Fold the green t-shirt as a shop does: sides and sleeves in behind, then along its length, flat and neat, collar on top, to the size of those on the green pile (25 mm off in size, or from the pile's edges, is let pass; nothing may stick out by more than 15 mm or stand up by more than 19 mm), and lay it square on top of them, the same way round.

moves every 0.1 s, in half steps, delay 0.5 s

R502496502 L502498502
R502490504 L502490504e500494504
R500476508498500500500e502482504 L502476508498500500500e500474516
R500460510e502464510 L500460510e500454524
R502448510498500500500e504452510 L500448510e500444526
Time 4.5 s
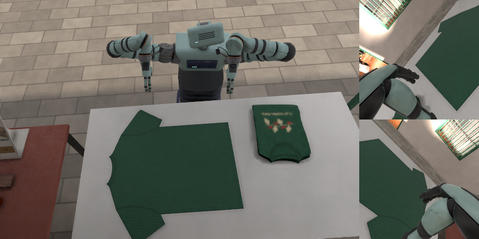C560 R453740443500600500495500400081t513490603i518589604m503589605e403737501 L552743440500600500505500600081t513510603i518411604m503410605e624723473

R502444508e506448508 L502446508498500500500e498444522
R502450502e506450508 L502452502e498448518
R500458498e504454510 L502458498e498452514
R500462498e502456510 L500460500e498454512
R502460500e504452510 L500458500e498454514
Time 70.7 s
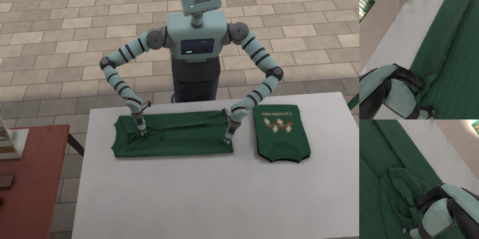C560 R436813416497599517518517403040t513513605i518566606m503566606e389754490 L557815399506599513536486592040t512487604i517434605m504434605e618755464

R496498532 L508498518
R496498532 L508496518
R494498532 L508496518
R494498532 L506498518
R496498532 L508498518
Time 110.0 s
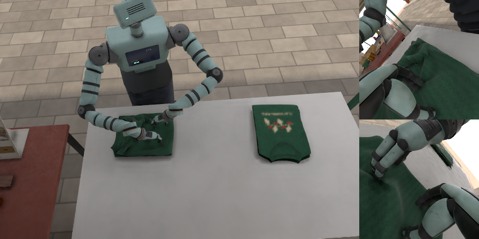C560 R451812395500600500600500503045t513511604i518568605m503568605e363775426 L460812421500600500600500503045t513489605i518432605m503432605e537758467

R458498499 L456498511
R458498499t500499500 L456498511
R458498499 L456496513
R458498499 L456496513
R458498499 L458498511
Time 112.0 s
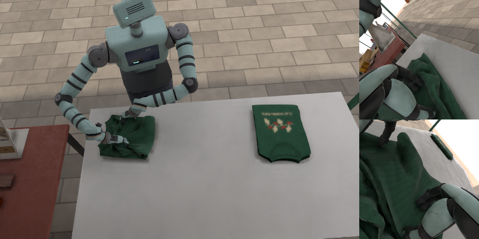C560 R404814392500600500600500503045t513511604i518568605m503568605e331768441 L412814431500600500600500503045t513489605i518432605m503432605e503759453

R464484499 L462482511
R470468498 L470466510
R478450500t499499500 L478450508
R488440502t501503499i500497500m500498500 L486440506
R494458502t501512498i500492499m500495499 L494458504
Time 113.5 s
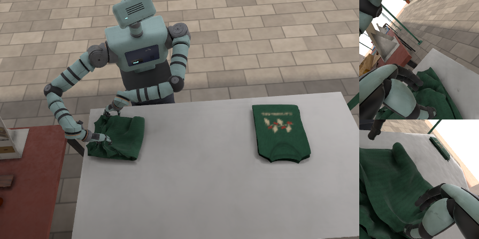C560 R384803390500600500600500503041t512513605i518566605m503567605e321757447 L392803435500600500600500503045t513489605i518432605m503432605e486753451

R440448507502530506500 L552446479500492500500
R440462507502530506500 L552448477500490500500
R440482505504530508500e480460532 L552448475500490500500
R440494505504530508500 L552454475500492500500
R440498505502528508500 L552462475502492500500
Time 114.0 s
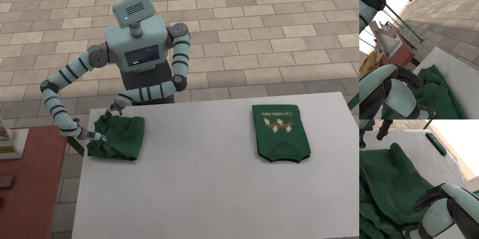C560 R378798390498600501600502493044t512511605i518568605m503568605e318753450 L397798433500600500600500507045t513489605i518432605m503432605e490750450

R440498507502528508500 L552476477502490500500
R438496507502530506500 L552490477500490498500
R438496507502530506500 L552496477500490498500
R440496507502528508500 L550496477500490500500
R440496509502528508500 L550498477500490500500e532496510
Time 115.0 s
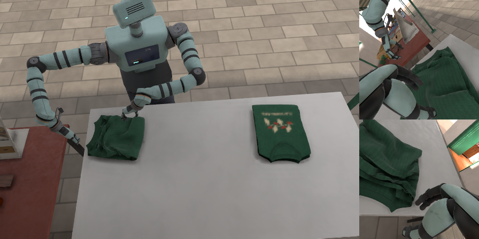C560 R344792392489599509580514441044t512511605i518568605m503568605e309728467 L424783418500600500597500525045t513489605i518432605m503432605e513741452

hold
R509498538
R513500574
R513498588
R513498588
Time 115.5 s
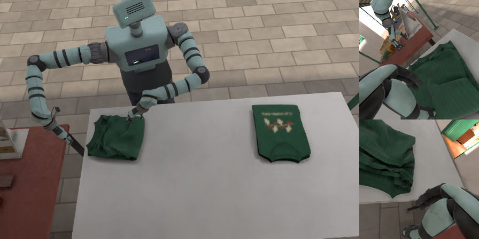C560 R336792393487598512571517432044t512511605i518568605m503568605e307730472 L430783415500600500596500528045t513489605i518432605m503432605e518740453

R513500586
R513500580
R509498550
R504498520
hold
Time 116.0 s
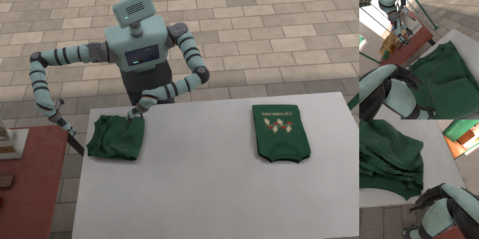C560 R339793407487599511571517432044t512511605i518568605m503568605e303736483 L430783415500600500596500528045t513489605i518432605m503432605e518740453

hold
hold
R504496500500498500500 L504496504 B500500499
R508496498 L506496504498498500500 B500500497
R510496496500498500500 L510498502 B499500495
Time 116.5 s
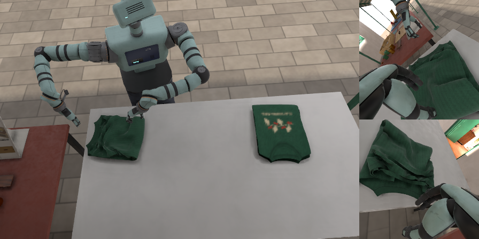C560 R341793421487598511571517432044t512511605i518568605m503568605e302740498 L430783415500600500596500528045t513489605i518432605m503432605e518740453

R512496494500496500500 L514498500500498500500 B499499493
R516496492 L516496502500496500500 B499499491
R520498488500496500500 L518496502500494500500 B499500490
R524498484500494500500 L522498502500494500500 B499500488
R526496484500494500500 L528498502500494500500 B499499486
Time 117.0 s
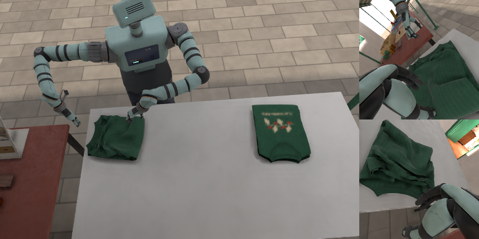C560 R341793420487598512571518432044t512511605i518568605m503568605e302740497 L430783415500600500596500528045t513489605i518432605m503432605e518740453

R528496482500494500500 L530498502500494500500 B499499484
R528496480498494498500 L530496500500494500500 B498499483
R532496478498492498500 L532496500500494500500 B498499481
R536496477500492500500 L534496502500492500500 B498499480
R538496475500492500500 L538498499500492500500 B498499479
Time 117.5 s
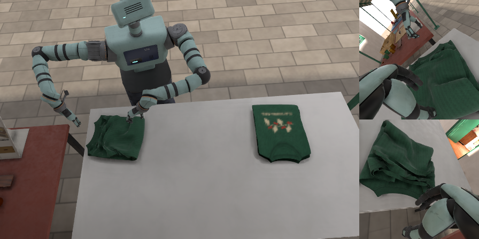C560 R341793420487598512572518433044t512511605i518568605m503568605e301738496 L431783415500600500596500529045t513489605i518432605m503432605e519740452

R538496473498492500500 L540498499500492500500 B498499478
R538496471498490500500 L540498501500490500500 B498499478
R540496471500490500500 L540496501500490500500 B498498477
R542494471500492498500 L540496499500490500500 B498498476
R540494471498492498500e547414431 L540498499500492498500 B498499476
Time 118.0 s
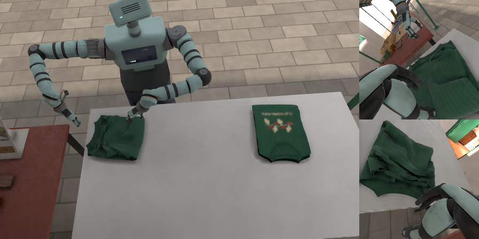C560 R341794420487598513572518433044t512511605i518568605m503568605e299733494 L430783415500600500596501529045t513489605i518432605m503432605e521739449

R538494471498490500500e555422431 L542498501500492498500 B497499476
R542496473498490500500e553444433 L544496501500490500500 B497499477
R542494473498492500500 L542496501500490500500 B498499477
R540496473500492500500 L540498499502492500500 B498499477
R538498471500490500500 L538498497502492500500 B498499478
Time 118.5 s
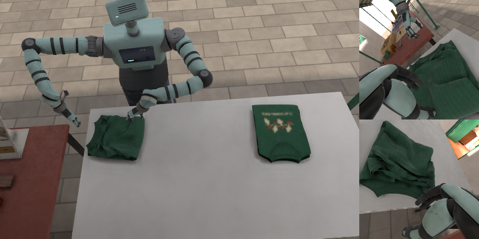C560 R341793420488598513572518433044t512511605i518568605m503568605e301718490 L430783415500600499596501529045t513489605i518432605m503432605e522739446

R538496473498490500500 L536498499500490500500 B498499479
R536496475498492500500 L536498501500492500500 B498499479
R534496478500494500500 L536496501500492500500 B498499480
R532496480500494498500 L532496502500494500500 B498499482
R530496482498492500500 L530498500500494500500 B498499484
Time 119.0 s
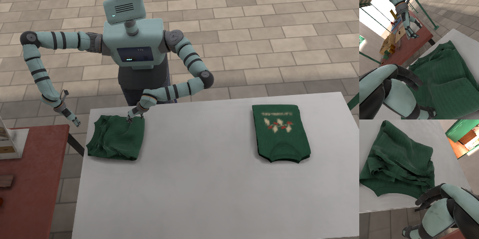C560 R341793420487598513572518432044t512511605i518568605m503568605e308705486 L431783415500600500596500528045t513489605i518432605m503432605e523738444

R526496482498494500500 L526498500500494500500 B499499485
R524496484500494500500 L524496502500494500500 B499499486
R520498488 L520496500 B499499488
R518496490498496500500 L518498502500496500500 B499499490
R514496492 L514498502 B499500492
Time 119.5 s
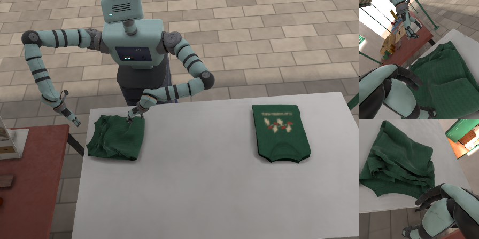C560 R341793421487598512572518432044t512511605i518568605m503568605e311704486 L430783415500600500596500528045t513489605i518432605m503432605e523737442

R510496494500498500500 L512496502500498500500 B499500494
R510496496 L508496502500498500500 B500500496
L504498502 B500500498
hold
L502498502
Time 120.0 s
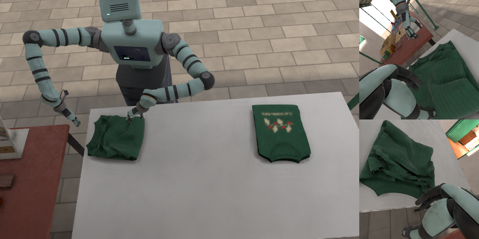C560 R340793421487598512572518433044t512511605i518568605m503568605e312704487 L430784415500600500596501528045t513489605i518432605m503432605e524736441

hold
hold
hold
R508500518498502498500 L472504482500498500500
R516504532496502496500e484504518 L442512465500496500500
R519506536496502496500e482506520 L427514459500494500500
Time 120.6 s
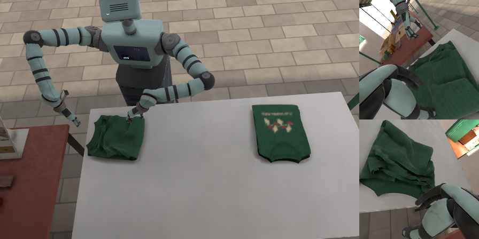C560 R341793421487598512571518432044t512511605i518568605m503568605e312704487 L430783415500600500596500528045t513489605i518432605m503432605e524736441

R517506538496504494500e488500518 L427512457498494500500
R519504538496504494500e492496516 L429512459498494500500
R521504538494502496500e494494514 L431512459498494500500
R521504538494502496500e498492512 L431514457498494502500
R519504538496504494500 L429514457498494502500
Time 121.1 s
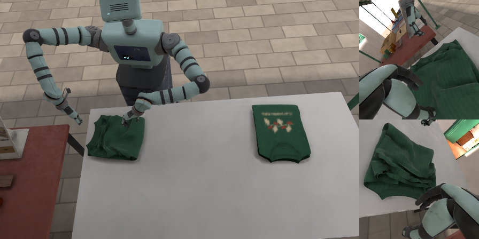C560 R343794425489599510571515431044t512511605i518568605m503568605e311704490 L422786410500600501595500530045t513489605i518432605m503432605e517737437

R519504536496504496500 L429512457
R519504536496502496500 L429512457496494500500
R521504538496502496500 L431512457
R521504538496504496500 L431512457496494502500
R521506538496504496500 L431512457498494502500
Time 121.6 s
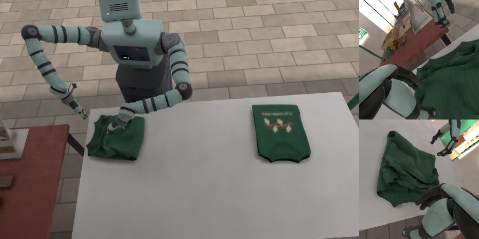C560 R348797434494600505569508428044t512511605i518568605m503568605e308702495 L403790398500600501594499535045t513489605i518432605m503432605e496741430

R521506536496502496500 L435512461498494502500
R512502522 L460506479496496500500
L488500496
R504496504
hold
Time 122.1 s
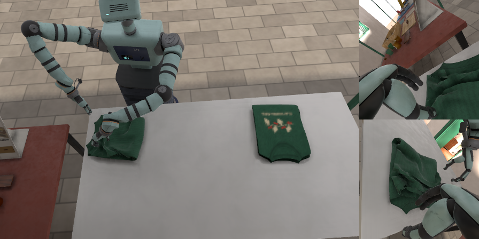C560 R353799443498600501567502426044t512511605i518568605m503568605e312697496 L383794386500600501592499540045t513489605i518432605m503432605e471745430

hold
hold
Re488510504
hold
hold
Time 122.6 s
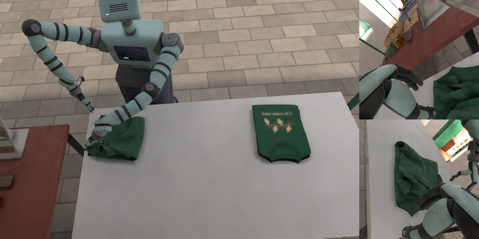C560 R355800447499600500567500425044t512511605i518568605m503568605e315694494 L376796382500600500591500541045t513489605i518432605m503432605e455746435

Re488512504
hold
hold
hold
L504496502
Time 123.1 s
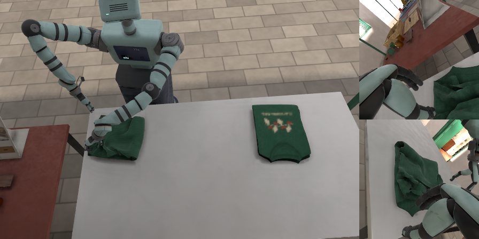C560 R355800447500600500567500425044t512511605i518568605m503568605e314695495 L376796382500600500591500541045t513489605i518432605m503432605e455746435

R508496500 L512496500500498500500 B500499497
R516496496500498500500 L524496500500496500500 B501499492
R522498492500494500500 L534496498500494500500 B502498488
R526498490500494500500 L542498495500494500500 B502497484
R528496488500494500500 L544498495500494500500 B502497482
R528496490500494500500 L544496497500494500500 B502497483
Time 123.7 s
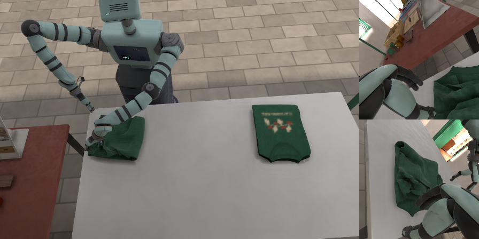C560 R355800447499600500567500425044t512511605i518568605m503568605e313696496 L376796381500600500591500541045t513489605i518432605m503432605e455746435

R526496492500494500500 L540496497500494500500 B502497485
R520496494498494500500 L532498498500496500500 B501498488
R512496498 L520496498 B501499492
hold
L504496502
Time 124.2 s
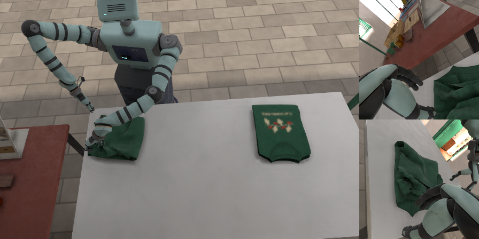C560 R355800447499600500566501425044t512511605i518568605m503568605e313695495 L376796381500600500591500542045t513489605i518432605m503432605e459747429

hold
hold
hold
R500494502
R490488502500502500500
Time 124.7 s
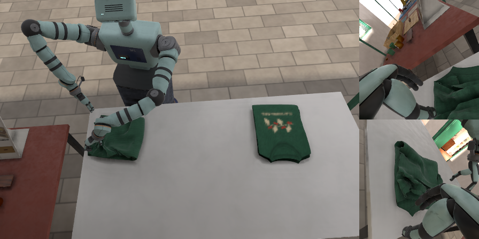C560 R354800447499600500566500425044t512511605i518568605m503568605e313695496 L375796381500600499591500541045t513489605i518432605m503432605e461747426

R476480502500506500500
R462470505498508500500
R452464511498510500500
R448462515500514500500e469502570
R446464519502516496500e461516579
R450472523504516494500e455536583
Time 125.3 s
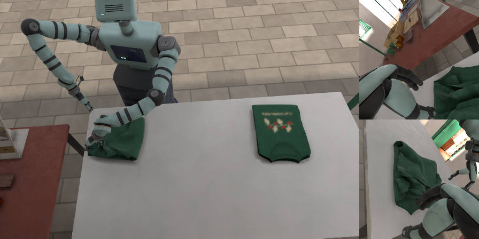C560 R353798447500600500565500424044t512511605i518568605m503568605e312695498 L376796381500600500591500541045t513489605i518432605m503432605e461747426

R462482525504516492500e453554579
R478498522506514490500e451576569
R496508516508510490500e455594549
R518520508510506490500e458610523
R540524495508502492500e464620499
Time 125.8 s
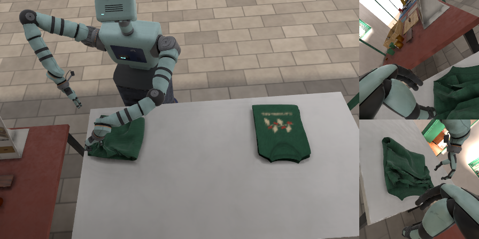C560 R339790450503600499556498417044t512511605i518568605m503568605e303696516 L376796381500600500591500541045t513489605i518432605m503432605e461747426

R560526481506496496500e473624464
R574522473504492500500e487612440
R582516467500490504500e499594420
R586506465496490508500e511574408
R584500467494490510500e519556406
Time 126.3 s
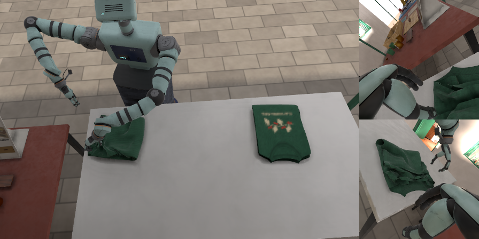C560 R338792454513599505547498412044t512511605i518568605m503568605e291718532 L376796382500600500591500541045t513489605i518432605m503432605e461747426

R576492471492490512500e525540412
R566490477490492510500e525524424
R554488481490494508500e523514438
R538488487492494506500e519508454
R522492496496496504500
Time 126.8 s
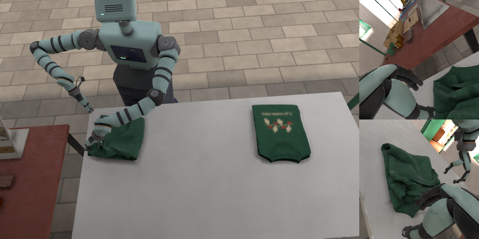C560 R358798445509599507554501416044t512511605i518568605m503568605e288745515 L376796381500600500591500541045t513489605i518432605m503432605e461747426

R510494500
hold
hold
hold
R504498500 L506496502 B500500499
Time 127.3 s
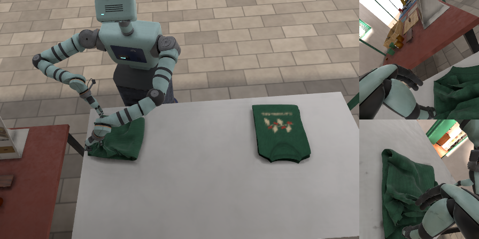C560 R372796438500600501560500420044t512511605i518568605m503568605e294751496 L376796381500600500591500541045t513489605i518432605m503432605e461747426

R508498498498498500500 L514498500500498500500 B500499496
R514498496 L522498496500496500500 B500499493
R518498494500496500500 L528496494500496500500 B500499490
R524496492500494500500 L536496491500494500500 B500498486
R530496490500492500500 L542496491500494500500 B500497483
R532496488500492500500 L546498491500494500500 B500497481
R534496486500492500500 L550498489500492500500 B500497480
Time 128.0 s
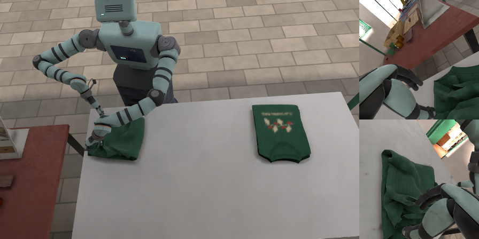C560 R372796438500600500560500420044t512511605i518568605m503568605e294752495 L376796381500600500591500541045t513489605i518432605m503432605e462747425

R536498485500492500500 L554496487500490500500 B499497479
R538496485498492500500 L554496487500490500500 B499496479
R536496487498492500500 L552496489500492500500 B500496479
R532498488500492500500 L548496489500494500500 B500497480
R528498488500494500500 L542498489502494500500 B500498482
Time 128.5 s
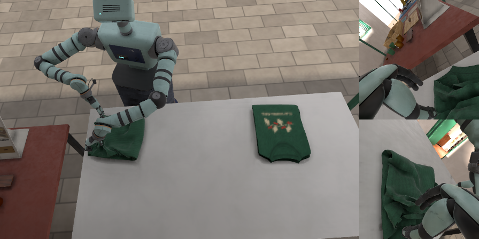C560 R372796438500600500560500420044t512511605i518568605m503568605e295755495 L376796381500600499591500541045t513489605i518432605m503432605e464747422

R526496490500494500500 L538498491502494500500 B500498484
R522496492500494500500 L532496492500494500500 B500498487
R518496496 L524496496 B500498491
R510496498 L514496500e506494500 B500499495
hold
